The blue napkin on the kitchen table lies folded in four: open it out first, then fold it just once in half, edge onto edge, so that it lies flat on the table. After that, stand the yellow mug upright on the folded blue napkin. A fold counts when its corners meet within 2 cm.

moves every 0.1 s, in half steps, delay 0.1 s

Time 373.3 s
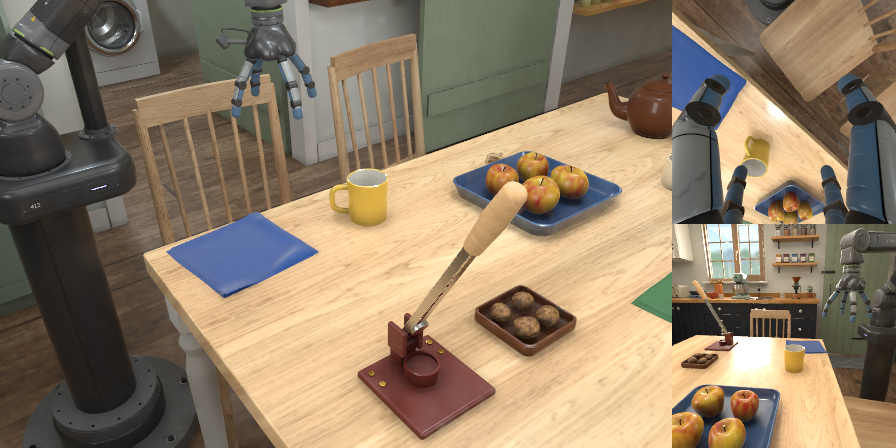C530 R464599538500600500582500557150t500414647i586500647m500586647r414500647e382536578

hold
Ri503500499r497500499
Ri511500495r489500495
Ri517500491r483500491
Ri519500489r481500489
Ri514500491r486500491
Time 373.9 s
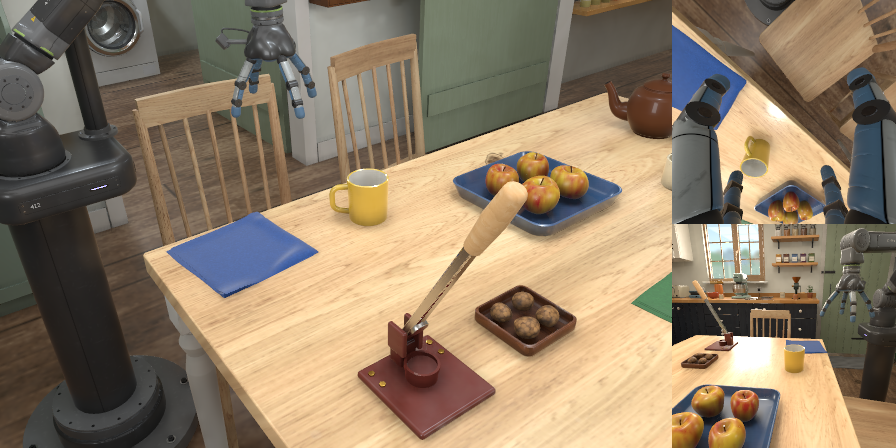C530 R464599538500600500582500557150t500414647i597500641m500586647r403500641e382536578

Ri512500491r488500491
Ri509500493r491500493
hold
Rt500501500i504500497r496500497
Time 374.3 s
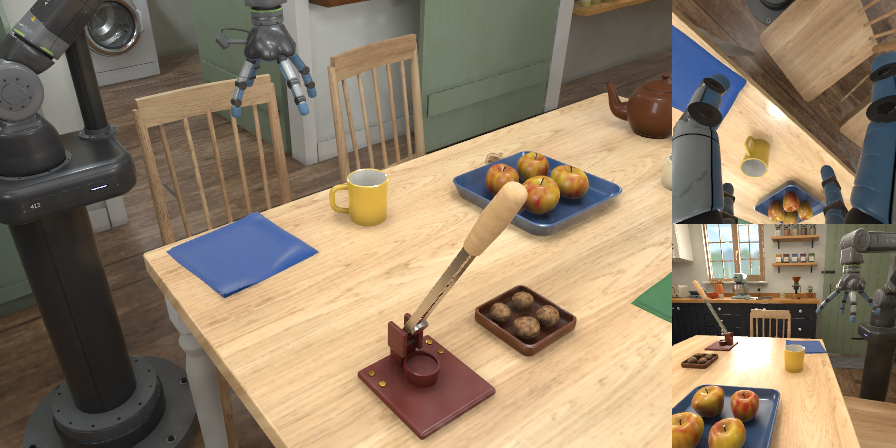C530 R464599538500600500582500557150t500414647i612500631m500586647r388500631e382536578

R516502486502482494500t500506500m500494500
R542504464506452486500t500511500m500489500
R568506439508424476500t500512500m500489500
R583506425508406470500t500510500m500490500
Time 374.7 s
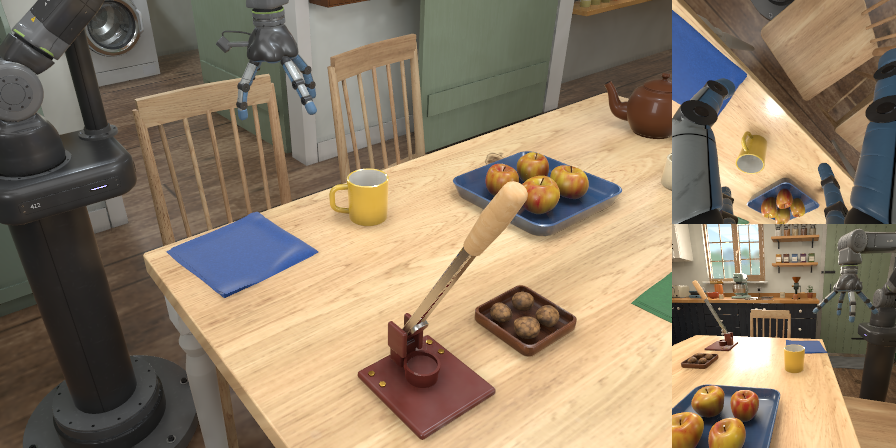C530 R467600536503600502575497566139t500422647i615500629m500578647r385500629e382536576

R589508419506400466500t500507500m500489500
R589508417502398462500t500505500m500491500
R591508417498398458500t500505500m500497500
R591508417496400456500
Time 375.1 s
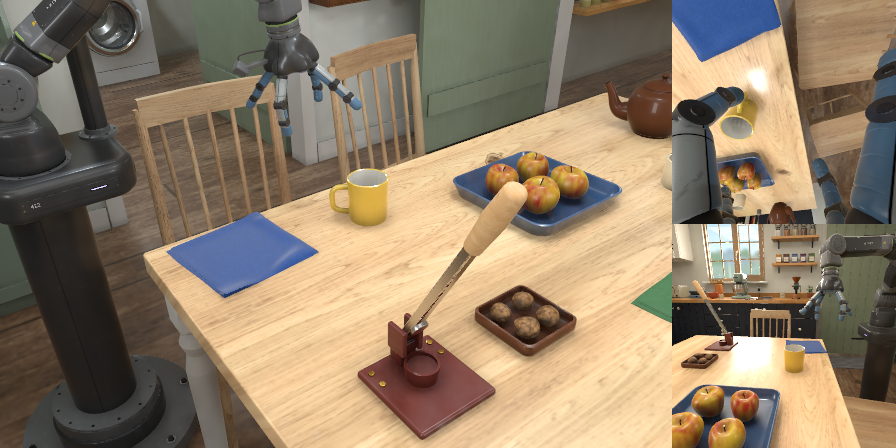C530 R481601525516598510532485593118t500432647i615500629m500566647r385500629e389537564

R591508417492400454500t500505501i498500502m500485500r502500502
R591510417488402452500t500498500i500500499m500498500r500500499
R585510423486410452500t500501499m500499499
R573514433486424458500t500508499i499500500m500491499r501500500
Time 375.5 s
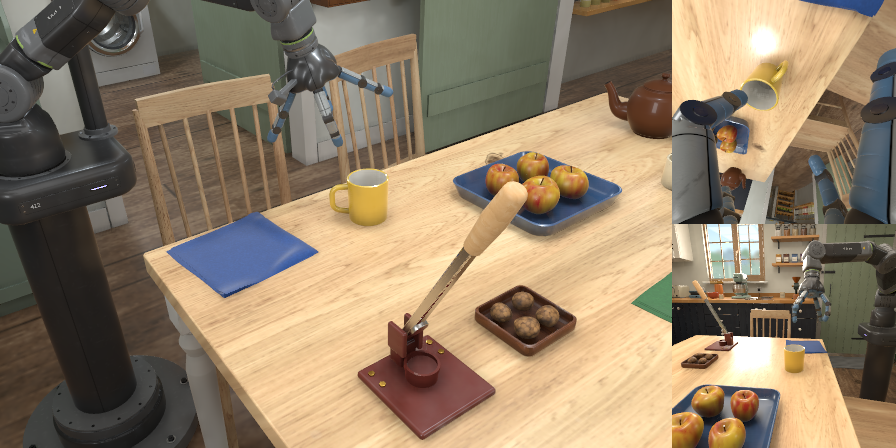C530 R494602513531593519479488597109t500434647i614500630m500560647r386500630e395542549

R554518452488444468500t500502499i502500498m500503499r498500498
R534522470492466478500i502500498m500503500r498500498
R516520486496484488500i502500498r498500498
hold
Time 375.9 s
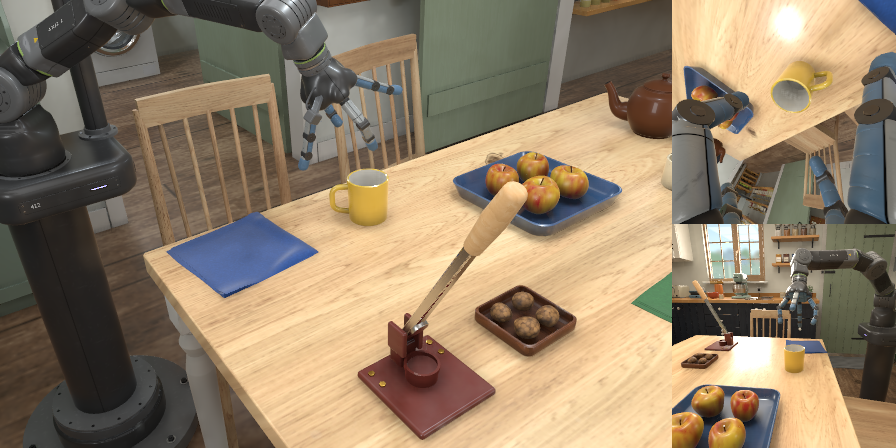C530 R503604506540589524451499587109t500437646i610500633m500562647r390500633e399549537

R502508498
Ri503500498r497500498
hold
Ri504500497r496500497
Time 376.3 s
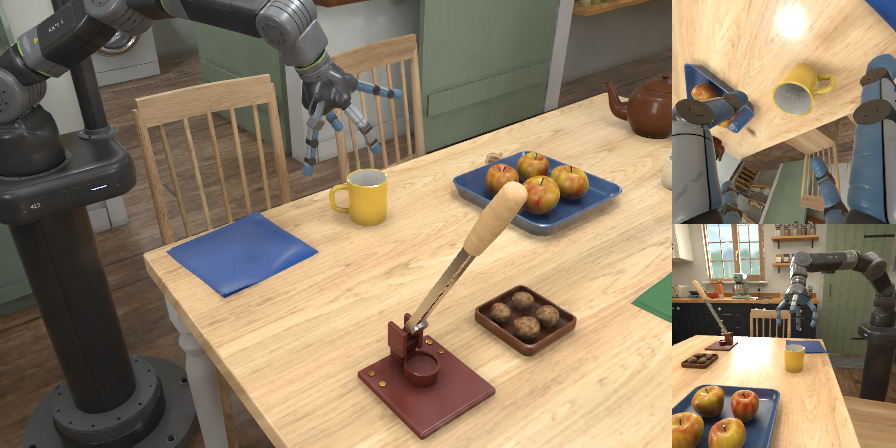C530 R503606505541588524449500586111t500436646i610500634m500563647r390500634e399549537

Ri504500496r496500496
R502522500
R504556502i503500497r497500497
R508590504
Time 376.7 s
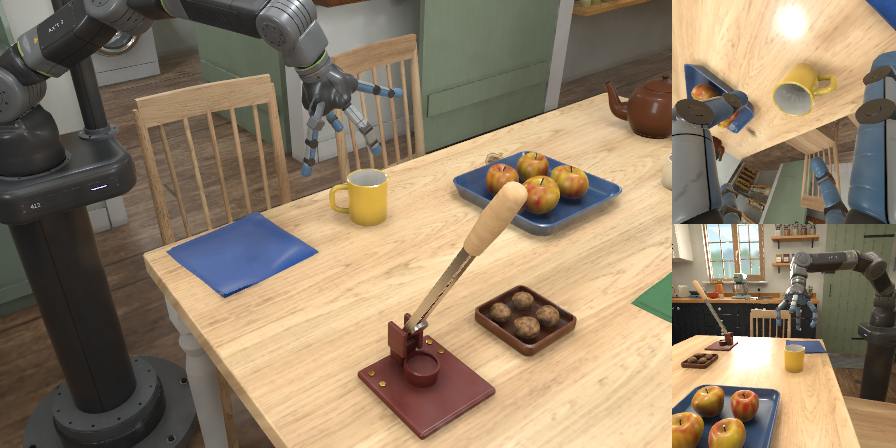C530 R503606505541588524450500586111t500436646i611500632m500563647r389500632e399549537

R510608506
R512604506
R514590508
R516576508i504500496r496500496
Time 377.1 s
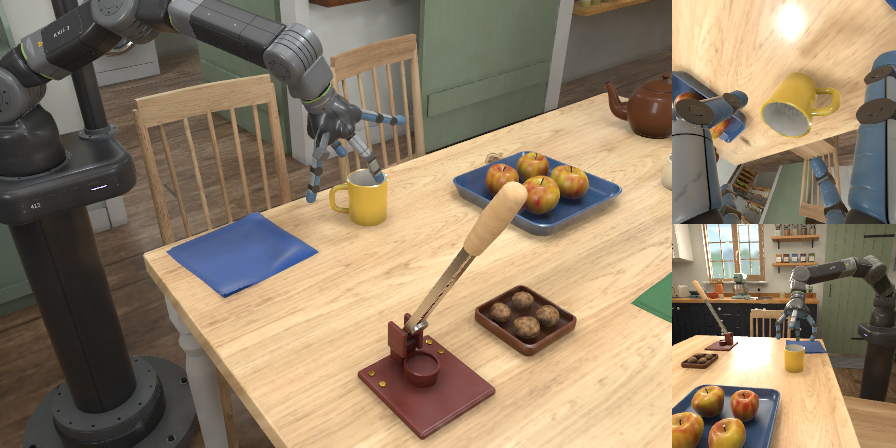C530 R505621506541588524449500586111t500436646i612500632m500563647r388500632e401553538

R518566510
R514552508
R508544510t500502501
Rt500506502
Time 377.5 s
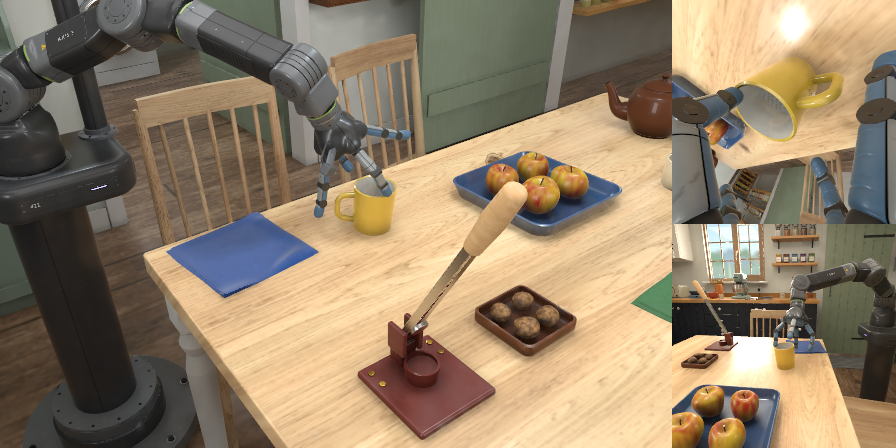C530 R508628506543588521450504586119t500429645i612500631m500563647r388500631e403557538

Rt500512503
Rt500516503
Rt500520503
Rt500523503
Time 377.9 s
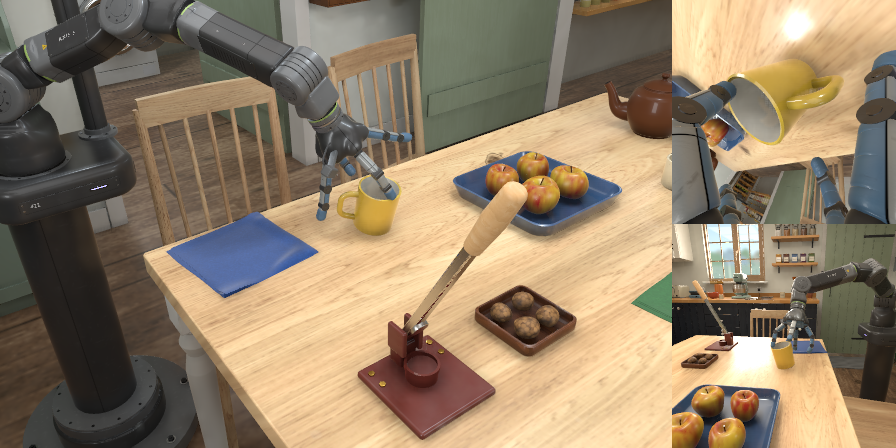C530 R509629506544588519450506586125t500423644i612500631m500563647r388500631e403557539

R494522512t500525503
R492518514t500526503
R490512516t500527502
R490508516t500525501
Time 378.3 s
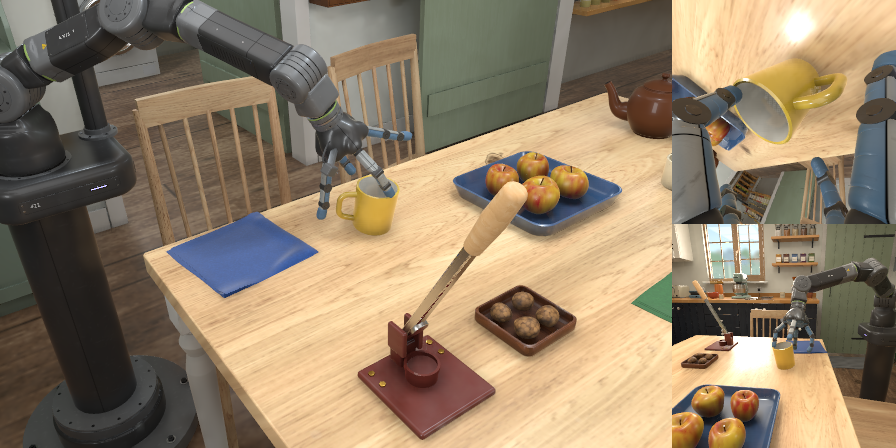C530 R509628506545587519450507586116t500431646i612500631m500563647r388500631e403557540

R490506514t500522500
R494504516
R494496514t500513500
R492486510t500509500
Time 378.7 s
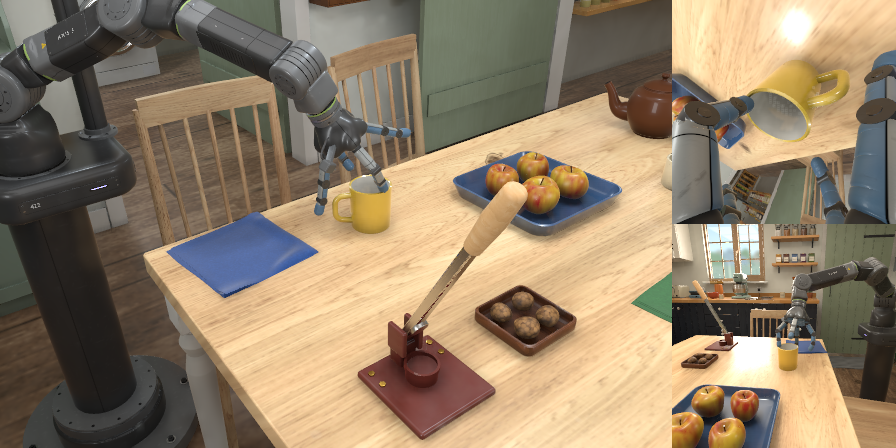C530 R508626507543588520450504587102t500445647i612500631m500563647r388500631e403556540

R492476502t500505500
R494464492t500501500
R498458480t500496500
R500458468t500490500
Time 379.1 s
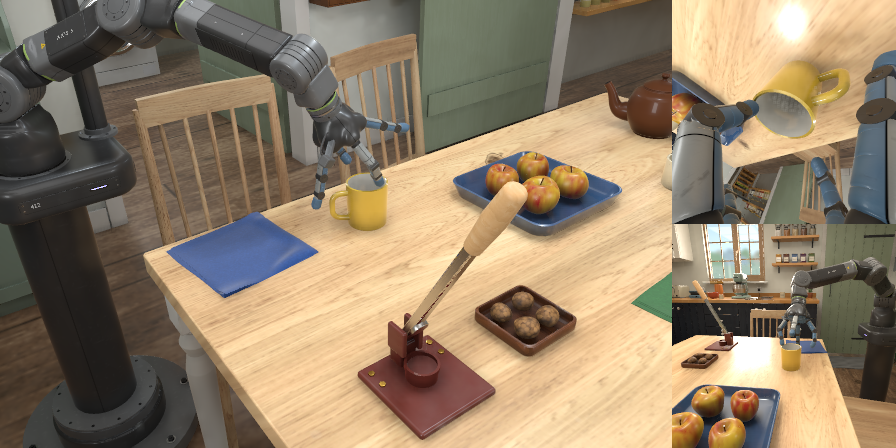C530 R507623508541588523450501586097t500451647i612500631m500563647r388500631e402556539

R502468470t500487500
R502480478t500490499
Rt500494499
hold
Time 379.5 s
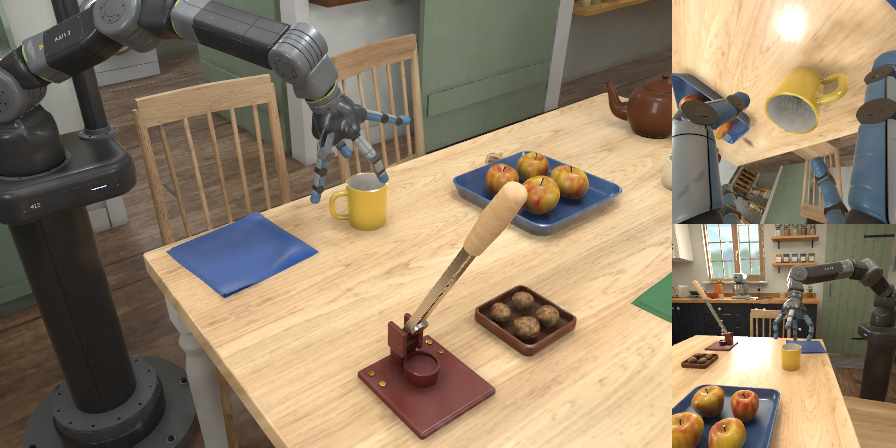C530 R507619504541588524450500586110t500438647i612500631m500563647r388500631e402557535

hold
hold
R492524492
R486546486
R488560488
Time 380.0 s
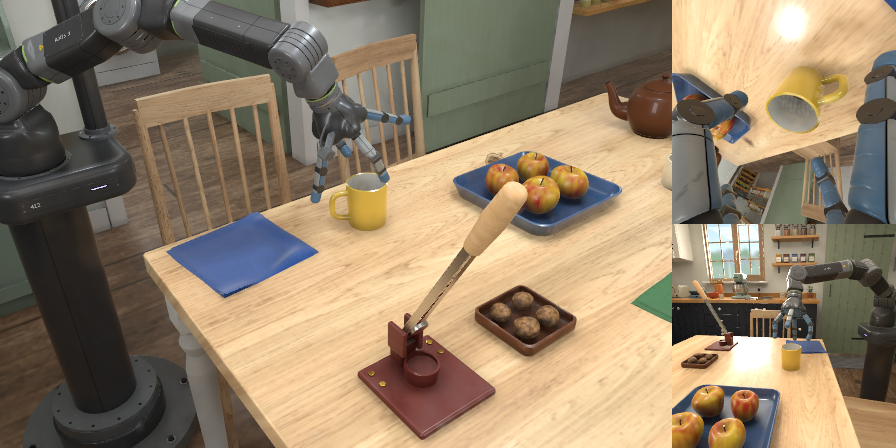C530 R507619503541588524450500586111t500436646i612500631m500563647r388500631e402557534

R496560496
R506556504
R510552508
R510540506
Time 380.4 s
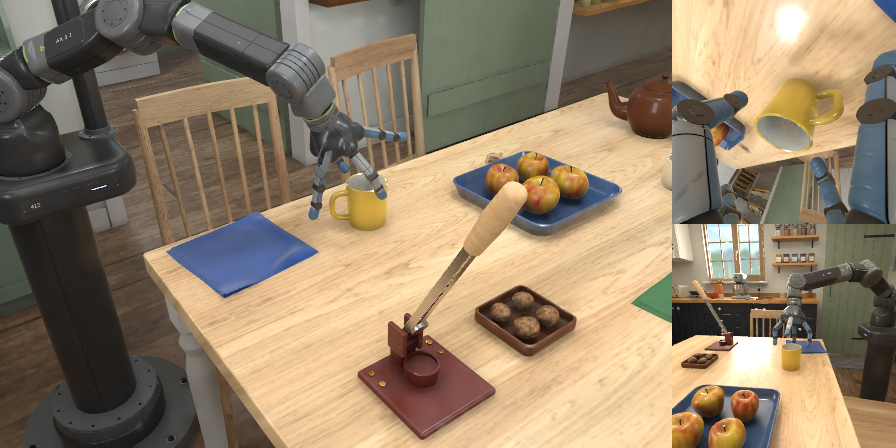C530 R506627502541588524450500586111t500436646i612500631m500563647r388500631e403558535

hold
hold
hold
hold
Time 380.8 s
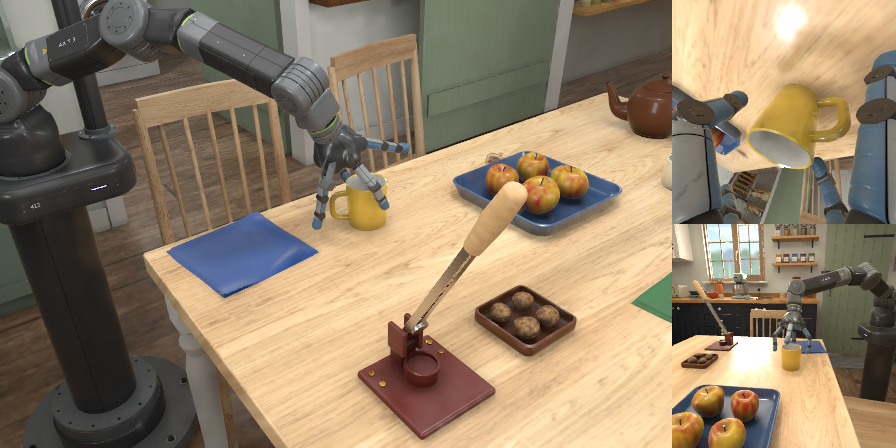C530 R507632503541588524450500586111t500436646i612500631m500563647r388500631e404561535

Rt500505500i503500498m500498500r497500498
Rt500511500m500492500
Rt500513500m500488500
Rt500509500m500488500
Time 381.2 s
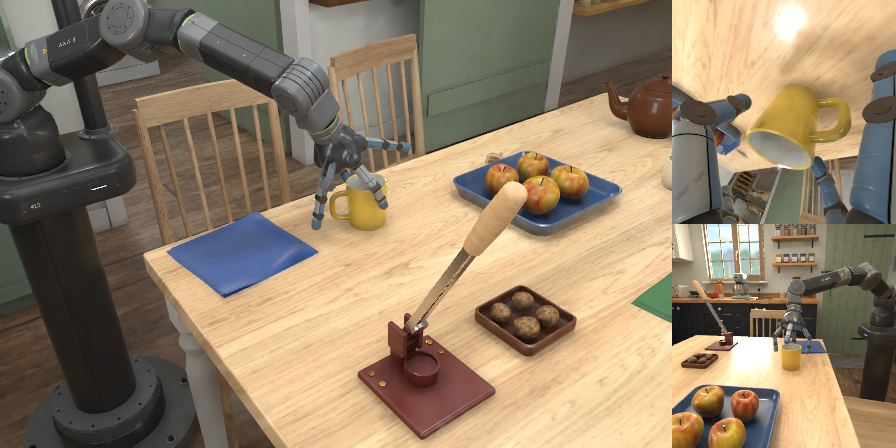C530 R507632503541588524450500586100t500443646i614500630m500560647r386500630e404561535

Rm500488500
Rt500504500m500488500
Rt500508500m500488500
Rt500512500m500500499
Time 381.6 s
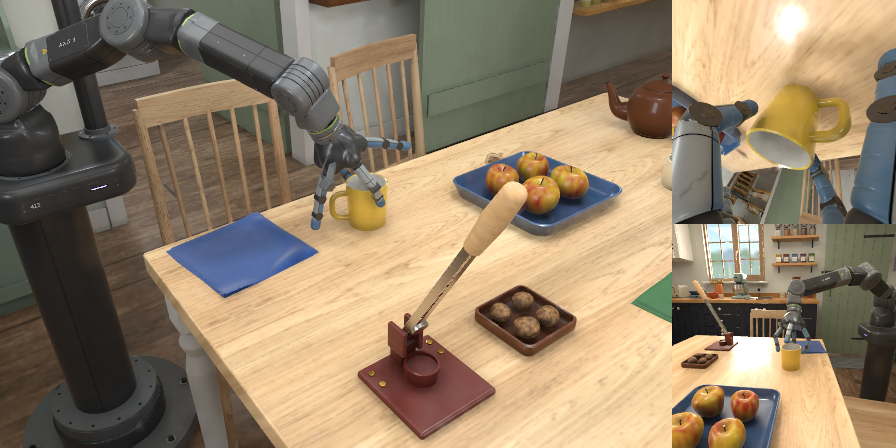C530 R507632503541588524450500586080t500451646i614500629m500547647r386500629e404561535

Rt500501500m500497499
Rt500508498i496500503m500485496r504500503
Rt500514496i494500505m500469491r506500505
Rt500519494i494500505m500466489r506500505
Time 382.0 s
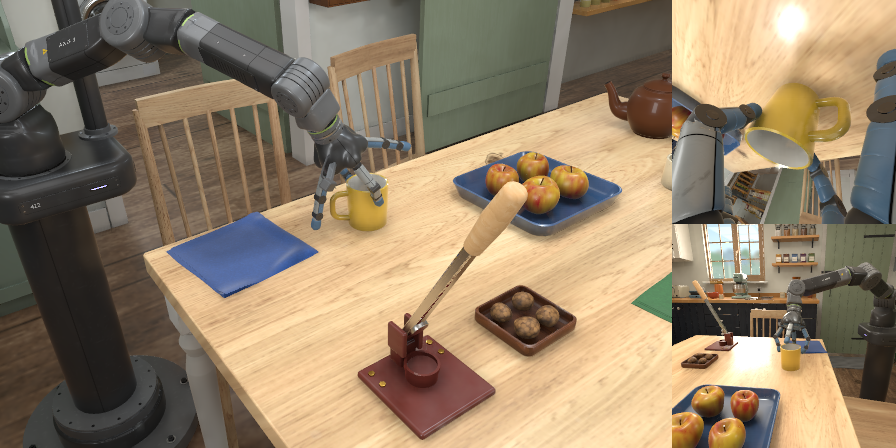C530 R507632503541588524450500586073t500455646i613500631m500544646r387500631e404561535

Rt500523493i494500505m500466488r506500505
Ri494500505r506500505
Ri493500505m499467488r507500505
Ri493500504r507500504
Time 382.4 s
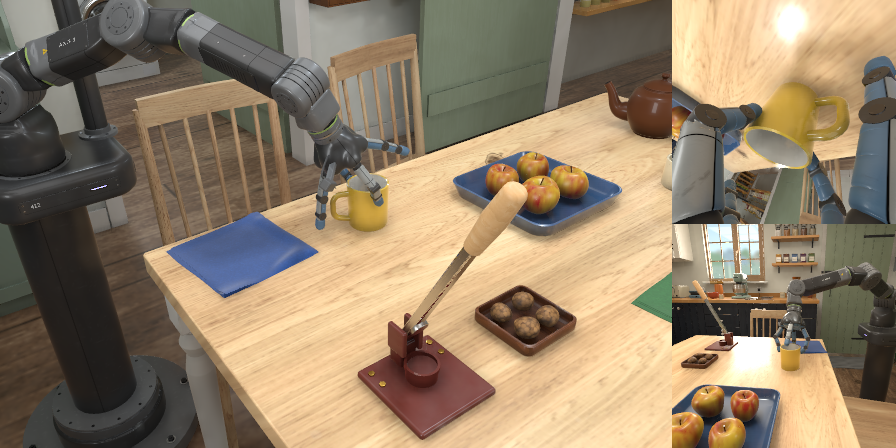C530 R507632503541588524450500586071t500456646i606500636m501542646r394500636e404561535

Ri493500504r507500504
Ri493500504r507500504
Ri493500504r507500504
R500494502i493500504r507500504
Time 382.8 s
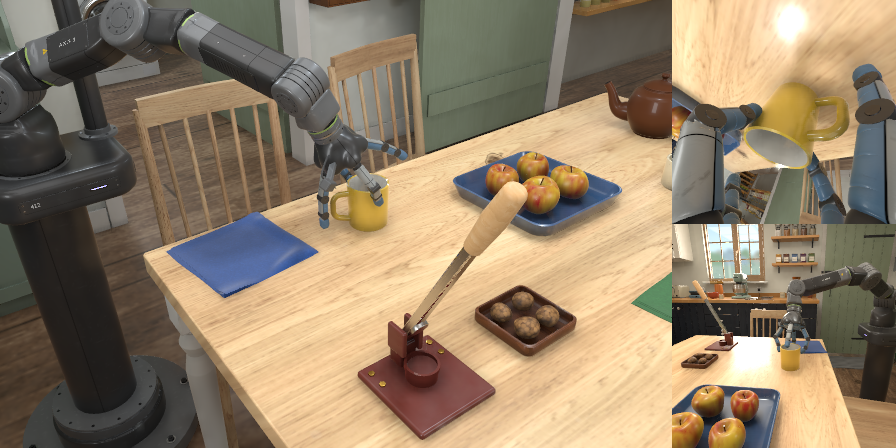C530 R507632503541588524450500586071t500456646i598500641m500542646r402500641e404561535

R502474506500502500500
R508452518500506500500
R522448550500516502500t500523493i498500501r503500501
R537458588500526502500
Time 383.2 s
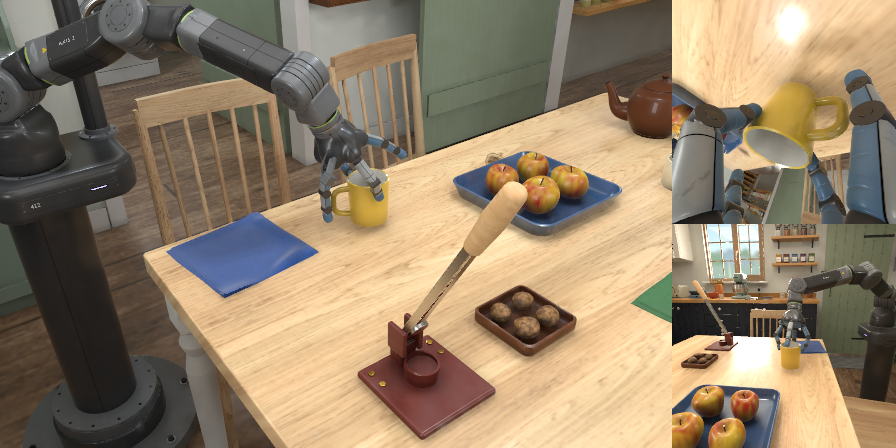C530 R507629504541588523451500587071t500456646i592500644m500542646r408500644e404560535

R549476620498536504500
R555486634498542502500
R557494640498546500500
R559496642500546498500
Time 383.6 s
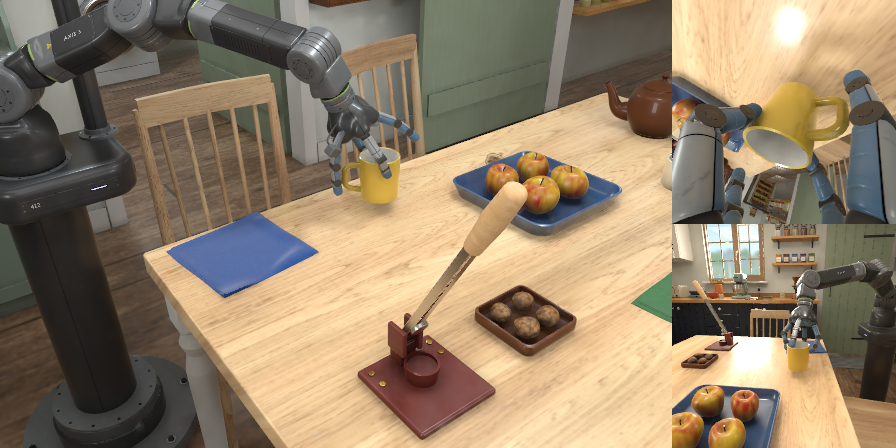C530 R514625520543589515467500594071t500456646i591500645m500542646r410500645e404559545

R559500644500546498500
R557504640500544498500
R547518616500536498500
R533534586500526496500
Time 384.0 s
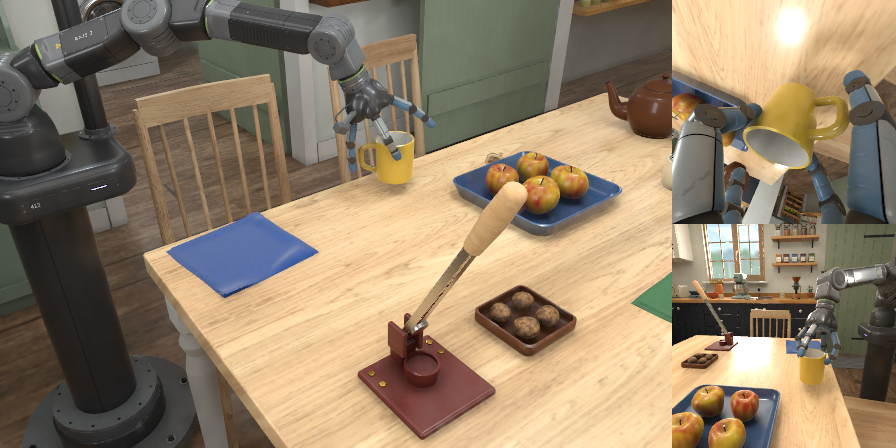C530 R523625540546589505489500599071t500456646i591500645m500542646r410500645e405564557

R518542550
R510542526502508498500t500518495i499500500m499475492
R504530510t500506499m500491499
R502518504t500499500i501500500m500501500
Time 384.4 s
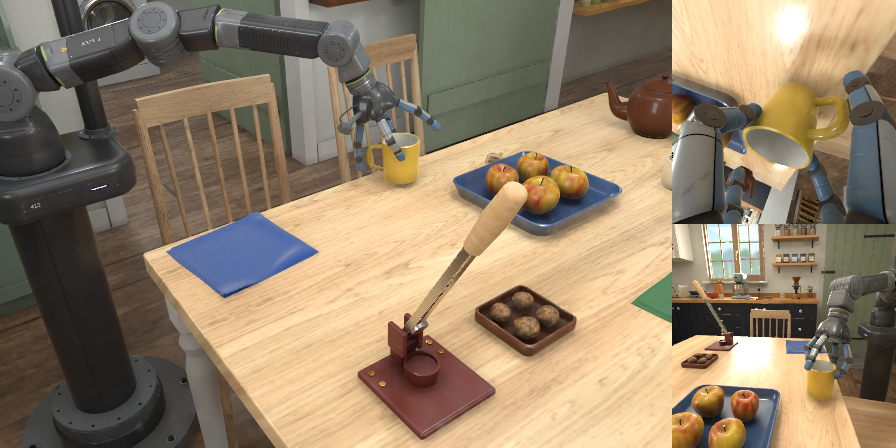C530 R526631548547588500498500600071t500455646i590500645m500542646r410500645e406570561

Rt500499500i501500500m500501500
Rt500498500m500501500
Rt500498500m500502500
Rt500495500i504500498m500506500r495500498
Rt500489500i512500493m500512500r487500493
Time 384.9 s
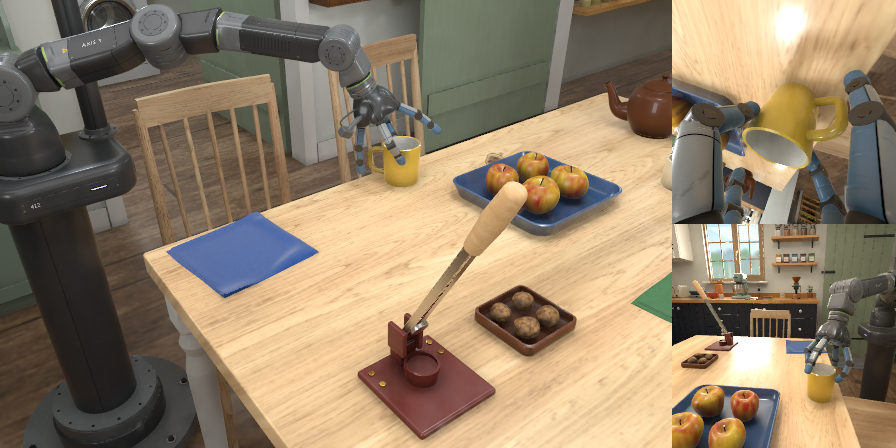C530 R527632548547588501499500600077t500452646i591500645m500545647r410500645e407572561

Rt500489500i514500492m500513500r483500491
Rt500493500i513500492r482500488
Ri511500492r487500491
Rr492500493
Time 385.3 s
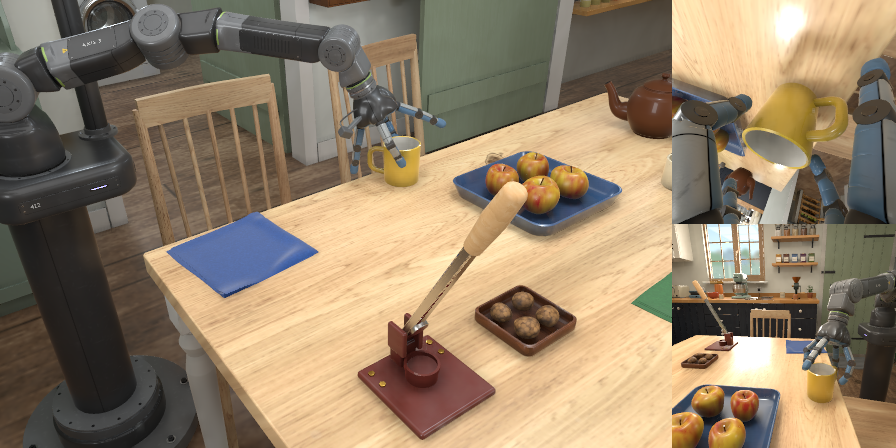C530 R527632548547588501499500600100t500442647i606500636m500558647r392500635e407572561

Rr495500496
Ri504500497
Ri504500496
Ri504500496
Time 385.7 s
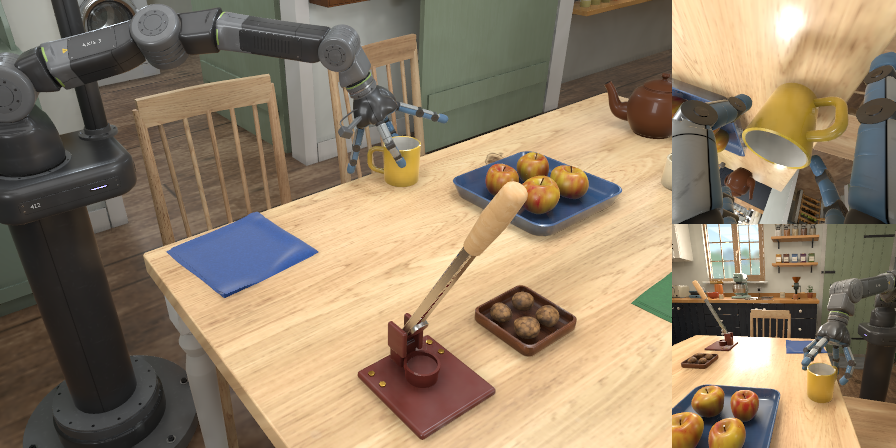C530 R527632548547588501499500600101t500442647i611500632m500559647r385500629e407572561

hold
hold
R492464500
R480428496t500502500m500497500
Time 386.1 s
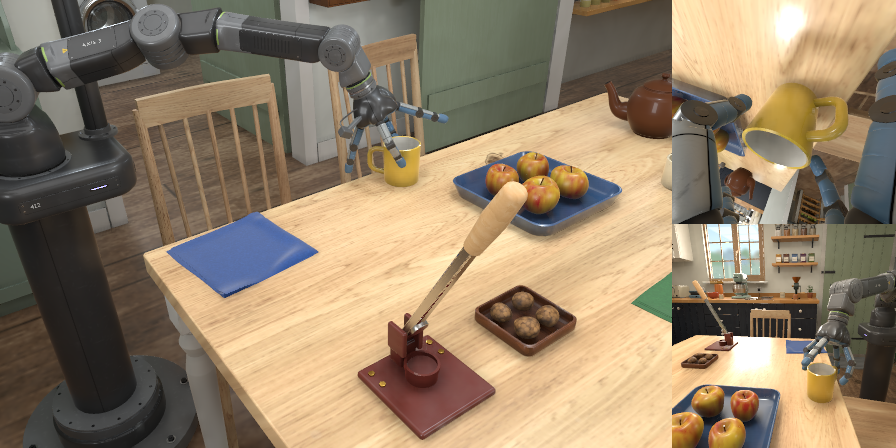C530 R527632548547588501499500600101t500442647i614500629m500559647r386500629e407572561

R462398484496496506500t500508500m500492500
R444392466494492516500t500511500m500488500
R422412437490484530500t500511500m500488500
R403438409488476542500t500503500m500495500
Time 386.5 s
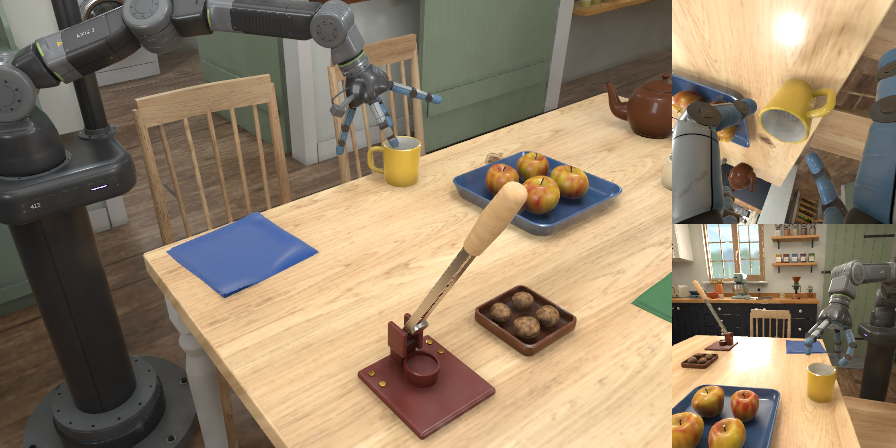C530 R521619546544590500497501600085t500450647i614500629m500551647r386500629e404564563

R387470389488472544500t500515497i497500503m500478495r502500502
R377496379488470542500t500504500i501500500m500496500r500500499
R373516377492472532500t500511498i498500502m500485497r501500501
R371532377494472526500t500496501i501500499m500507502r498500498
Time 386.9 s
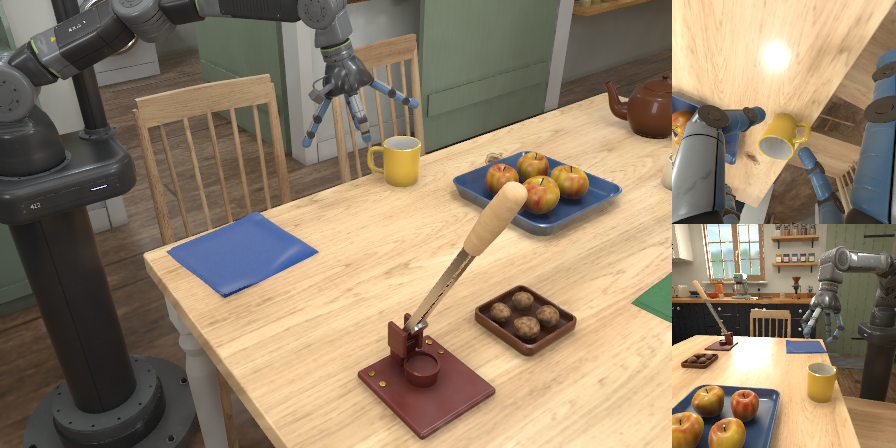C530 R505614531525597499482505598061t500460646i615500629m500537645r387500631e402557558

R369542379496474520500t500497501
R369548381496474518500i503500497
R369550381496474516500
R369550381496474516500
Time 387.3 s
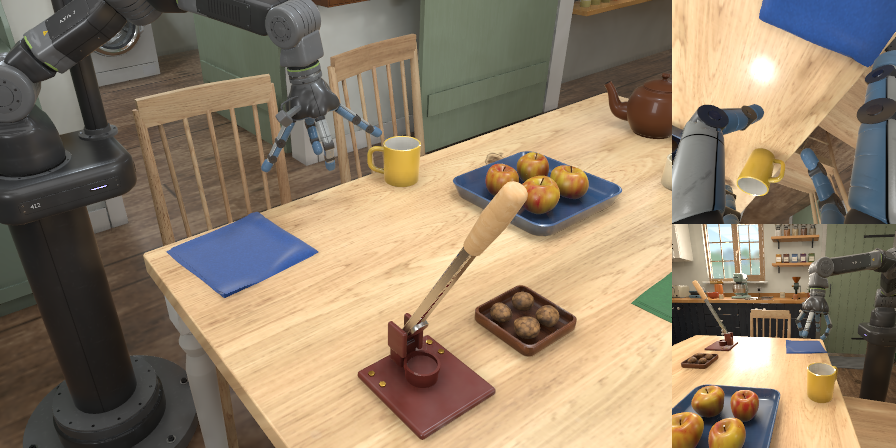C530 R486620513515599500469505595069t500457647i612500631m500542647r387500631e398549558

R371548381496474516500i504500497
R371548383498474516500
R373550383498474516500i503500498
R377554389500476516500
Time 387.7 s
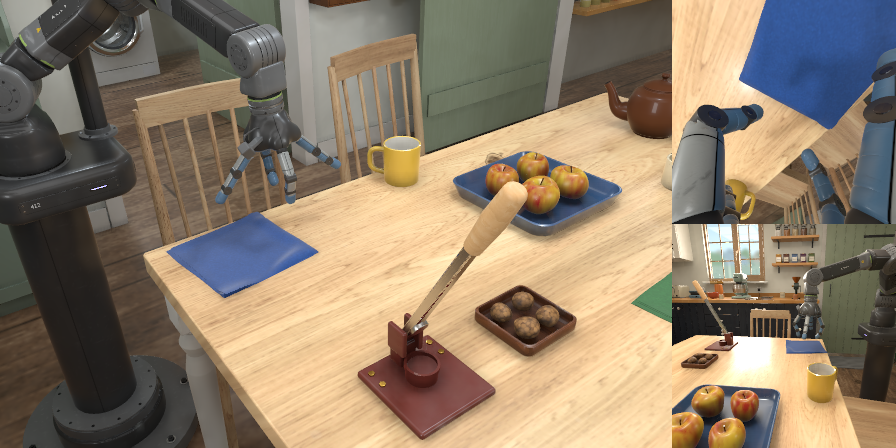C530 R466627495507600500456503590070t500457647i615500629m500543647r387500631e395544555

R401566409500480512500
R429576435500486508500i499500501
R460580464
R480576482
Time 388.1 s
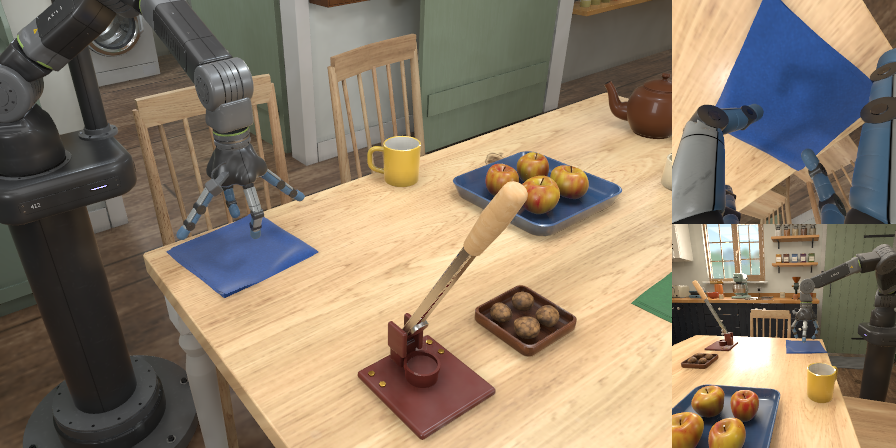C530 R452637482501600501447500585070t500457647i614500630m500543647r387500631e395543548

R492562494
R498548498
R498530500
R500516500
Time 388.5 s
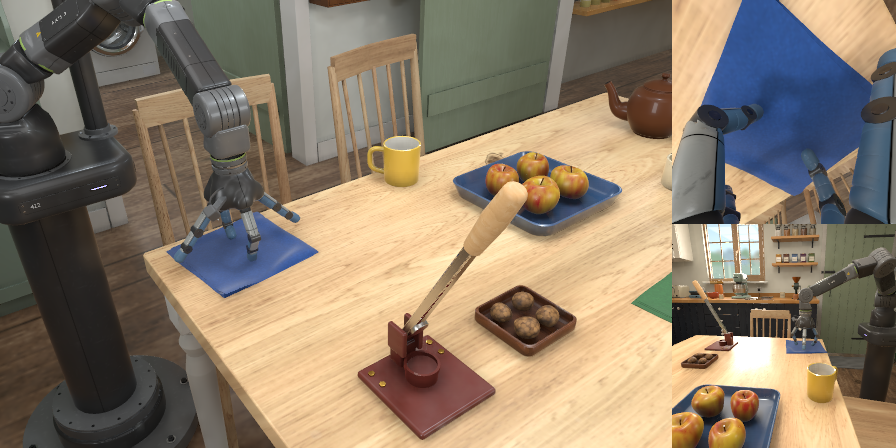C530 R450646480500600500446500584070t500457647i614500629m500543647r387500631e398547546

hold
hold
R484504492500506502500
R468504482500512502500
R448504474500518502500
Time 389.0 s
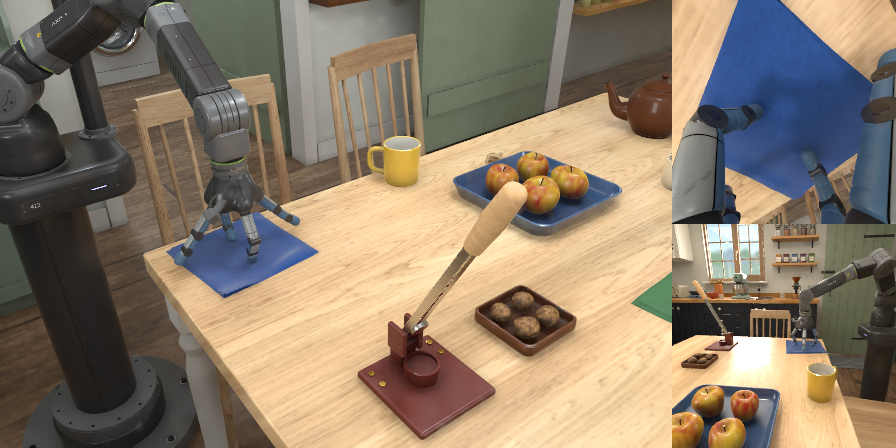C530 R450647480500600500447500585070t500457647i614500629m500543646r387500631e398547546

R442504470500520500500
R452504476t500499500
R470504484500510500500
Rm501500501
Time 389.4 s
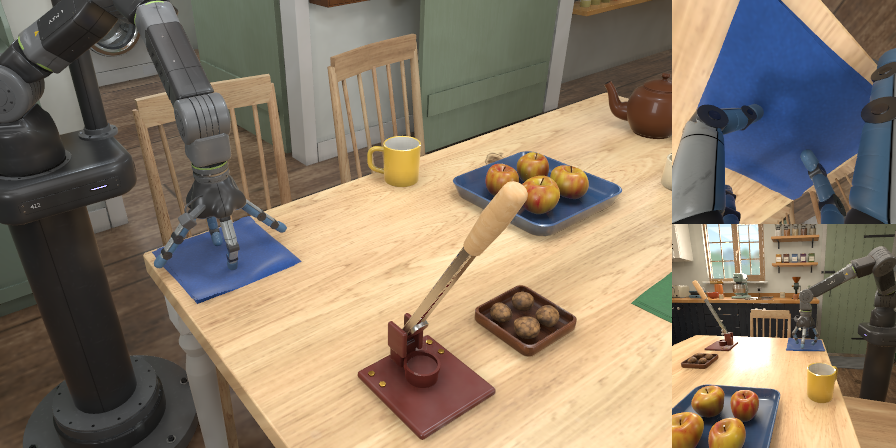C530 R442647476501600500454500589070t500457647i614500629m499543646r387500631e397545545

hold
Rm502500501
hold
R498502500
R498494500
R496482500498498500500t500502500m502497500r498500498
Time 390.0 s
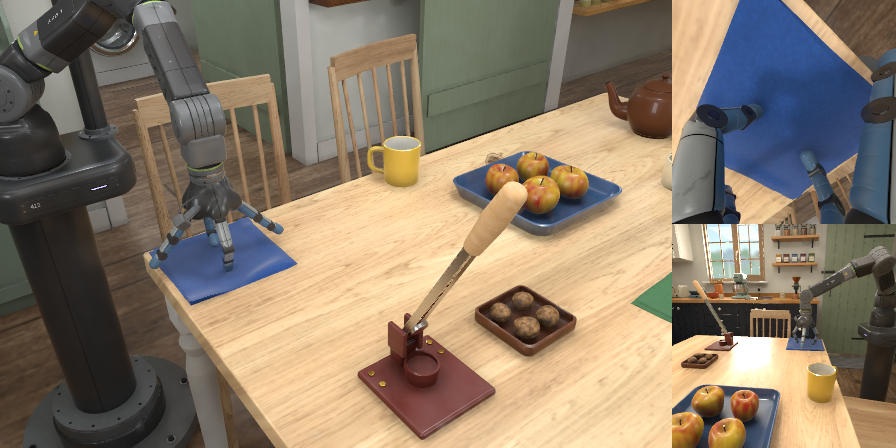C530 R441647476500600501456499590070t500457646i614500629m499543647r387500631e397545545

R486458502498492500500t500508500m501492500
R472438506498480500500t500512500m500487500
R442436510500458500500t500512500m499487500r498500498
R412448517500436500500t500512500m499487500
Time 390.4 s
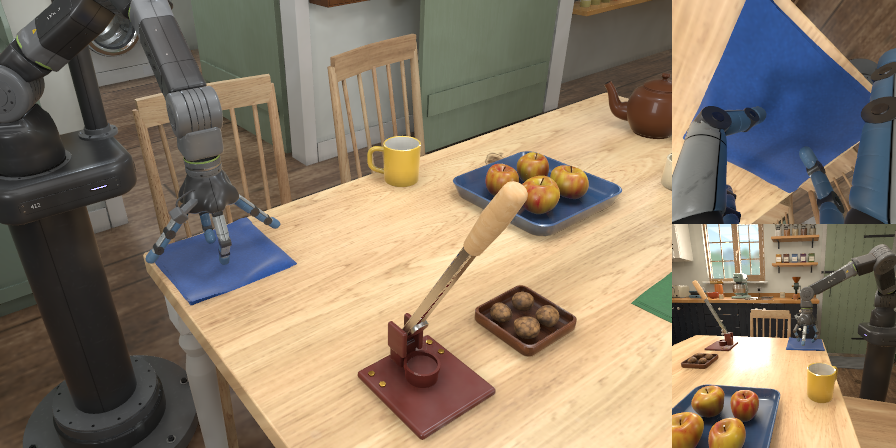C530 R440642476500600500453500588057t500463647i614500629m501536647r387500631e395542546

R386468521500420500500t500512500m500489500
R374484523500412500500t500513495i499500501m500481492r499500499
R388498521500422502500t500501500i500500499m500497499r498500498
R412508517500436502500t500502499m500495498
